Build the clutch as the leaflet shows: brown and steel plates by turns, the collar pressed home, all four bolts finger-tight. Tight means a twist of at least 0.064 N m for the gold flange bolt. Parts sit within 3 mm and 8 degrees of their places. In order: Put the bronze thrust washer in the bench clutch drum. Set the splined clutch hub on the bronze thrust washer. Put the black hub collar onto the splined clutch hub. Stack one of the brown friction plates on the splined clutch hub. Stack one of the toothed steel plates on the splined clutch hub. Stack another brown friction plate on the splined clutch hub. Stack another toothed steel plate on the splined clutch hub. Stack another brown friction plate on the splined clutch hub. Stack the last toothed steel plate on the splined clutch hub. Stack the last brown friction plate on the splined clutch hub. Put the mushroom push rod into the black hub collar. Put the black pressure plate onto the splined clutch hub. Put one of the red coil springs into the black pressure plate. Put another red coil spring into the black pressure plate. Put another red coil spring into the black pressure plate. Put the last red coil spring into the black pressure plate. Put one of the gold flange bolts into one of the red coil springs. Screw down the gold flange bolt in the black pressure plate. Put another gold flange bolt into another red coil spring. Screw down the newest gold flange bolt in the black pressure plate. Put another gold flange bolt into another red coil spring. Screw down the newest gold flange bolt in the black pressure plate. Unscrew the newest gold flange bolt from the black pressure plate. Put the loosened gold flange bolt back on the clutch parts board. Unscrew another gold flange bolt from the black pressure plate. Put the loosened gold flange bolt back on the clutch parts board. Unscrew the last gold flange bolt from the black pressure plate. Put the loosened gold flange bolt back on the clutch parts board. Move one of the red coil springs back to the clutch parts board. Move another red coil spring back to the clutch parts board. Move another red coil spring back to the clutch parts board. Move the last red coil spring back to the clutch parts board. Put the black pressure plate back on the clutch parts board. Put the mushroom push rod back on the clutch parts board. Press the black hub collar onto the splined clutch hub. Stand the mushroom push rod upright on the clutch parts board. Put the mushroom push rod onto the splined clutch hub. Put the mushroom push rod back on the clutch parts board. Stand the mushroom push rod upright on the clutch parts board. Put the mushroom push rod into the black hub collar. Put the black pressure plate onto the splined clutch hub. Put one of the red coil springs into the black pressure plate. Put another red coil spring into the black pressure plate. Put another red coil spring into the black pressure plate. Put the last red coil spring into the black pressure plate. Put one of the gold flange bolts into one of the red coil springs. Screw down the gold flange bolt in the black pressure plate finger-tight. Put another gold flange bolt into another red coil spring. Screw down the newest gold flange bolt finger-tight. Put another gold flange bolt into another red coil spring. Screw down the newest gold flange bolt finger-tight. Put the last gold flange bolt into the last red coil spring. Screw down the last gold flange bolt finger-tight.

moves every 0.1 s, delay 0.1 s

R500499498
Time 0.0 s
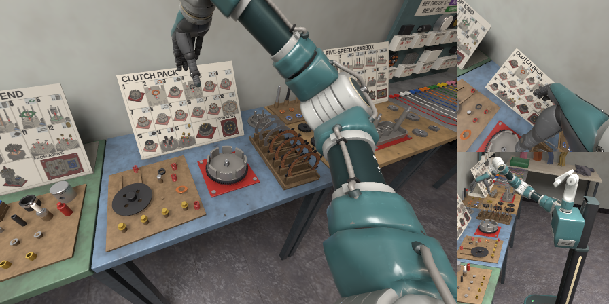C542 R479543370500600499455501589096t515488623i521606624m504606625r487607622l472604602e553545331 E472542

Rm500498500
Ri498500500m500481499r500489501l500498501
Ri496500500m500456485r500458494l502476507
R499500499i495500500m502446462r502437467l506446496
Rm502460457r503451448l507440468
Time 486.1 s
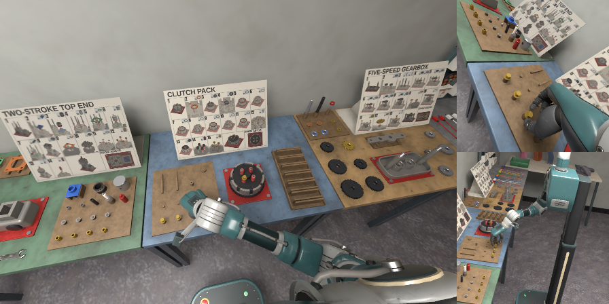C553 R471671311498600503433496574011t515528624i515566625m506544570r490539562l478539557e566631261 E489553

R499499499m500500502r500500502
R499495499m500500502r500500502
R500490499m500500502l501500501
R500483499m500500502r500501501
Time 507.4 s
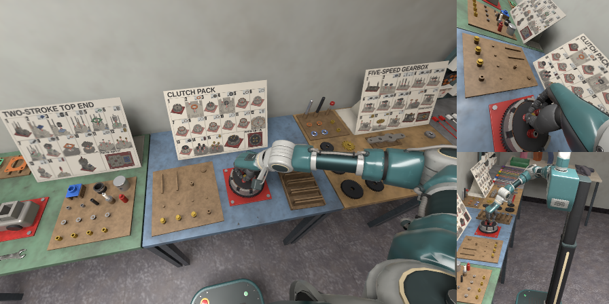C553 R517656338501600499414501551000t518539623i517554624m507544566r490540559l478540553e604573293 E489553

R502500502500471500500i501492497m500500497r500501498l500501498
R501500502500469500500
R501499502500468500500e489502511
R500499502500467500500m500501499r500502499
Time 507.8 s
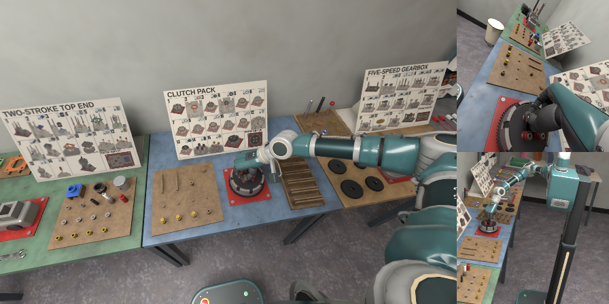C553 R518656338501600499401501515000t521541623i516554624m507544563r490541556l478542551e602572296 E489553

R500499502500458500500
R500499502500449500500
R499499503500445500500e462506527
R498499503500444500500
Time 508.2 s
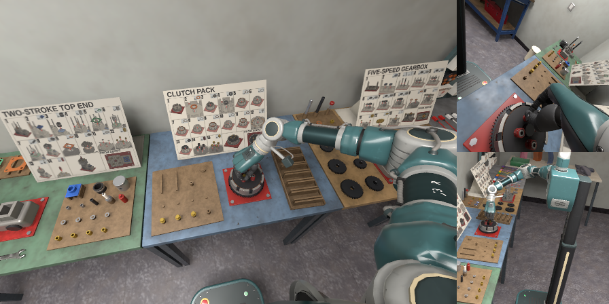C553 R518656338500600499415500447000t522544621i516554624m507545562r490543556l478542551e589576306 E489553

R498498502500444500500
R498498501500444500500e456498523
R497498501500444499500
R497498501500444499500
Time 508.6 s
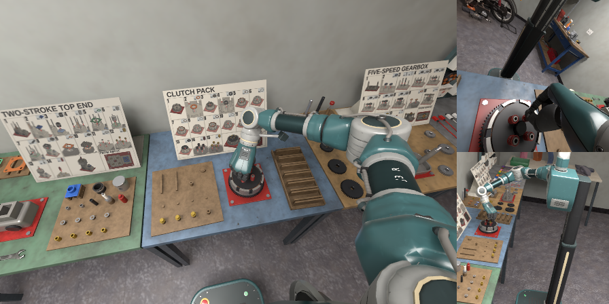C553 R518656338499600500482500402000t522545621i516554624m507545562r490543556l478542551e572576316 E489553

R497498500500444499500e468493512
R497497499500448499500
R496497499500467499500
R496498499500487499500
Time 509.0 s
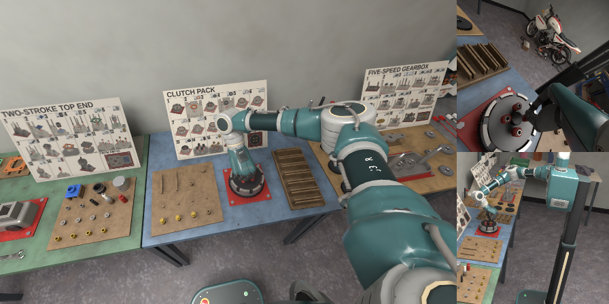C553 R518656338500600500549500413000t522545621i516554624m507545562r490543556l478542551e563573319 E489553

hold
hold
R495500498500503500500t493488503i499507501m499498509r500497507l501498506
R493500498501509501500t493485503i498510501
